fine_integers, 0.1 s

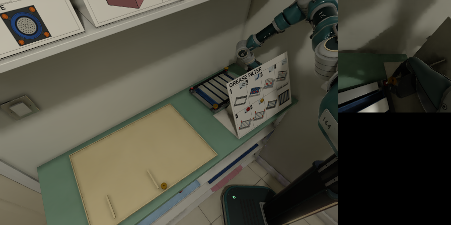R 66 -591 940, 0 1 -100, -99 10 0, 10, tips 15 29 124, 15 65 125, 7 45 63, -10 43 56, -22 42 51. Base. Camera 479 274 1649, 8 -65 -76, -100 -5 -7
6561,-59147,93996,-21025,23318,102,1049,1497,2936,12405,1496,6508,12504,695,4463,6287,-1033,4274,5559,-2194,4171,5063,0,0,0

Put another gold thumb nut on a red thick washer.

6559,-59174,93330,-21026,23316,107,0,1502,3921,12132,1703,5535,12203,695,4469,6285,-1070,4224,5610,-2151,4169,5066,0,-1,-2
